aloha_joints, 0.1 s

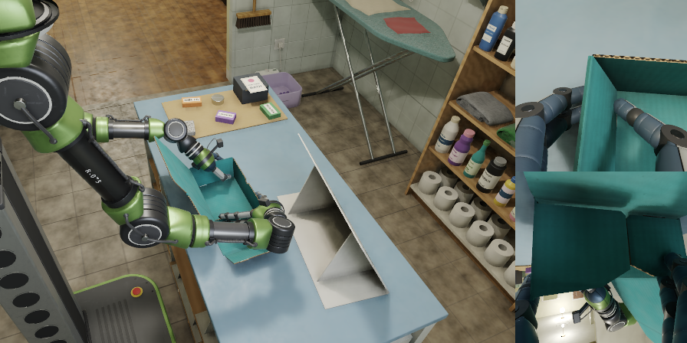R joints 11 14 59 71 -74 148, 504 -101 66, -33 81 -49, -93 -37 0, 126, tips 0 -75 146, 12 75 146, -12 71 150. L joints -11 -9 90 44 -46 64, 529 97 31, 65 4 -75, 0 -100 -5, 24, tips 0 22 144, 12 -20 146, -12 -20 145. Torso joints 745. Base. Camera 142 -865 1025, 34 64 -69, 91 -42 6
[-0.201, -0.156, 1.576, 0.772, -0.798, 1.113, 0.19, 0.000, 0.022, 0.144, 0.012, -0.020, 0.146, -0.012, -0.020, 0.145, 0.199, 0.243, 1.025, 1.241, -1.295, 2.582, 1.00, 0.000, -0.075, 0.146, 0.012, 0.075, 0.146, -0.012, 0.071, 0.150, 0.745, 0.000, 0.000, 0.000]

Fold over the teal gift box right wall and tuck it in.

[-0.204, -0.162, 1.568, 0.779, -0.775, 1.091, 0.06, 0.000, 0.015, 0.143, 0.012, -0.015, 0.144, -0.012, -0.015, 0.145, 0.204, 0.243, 1.009, 1.267, -1.307, 2.537, 0.91, 0.000, -0.072, 0.147, 0.012, 0.028, 0.153, -0.012, 0.107, 0.124, 0.744, 0.000, 0.000, 0.000]
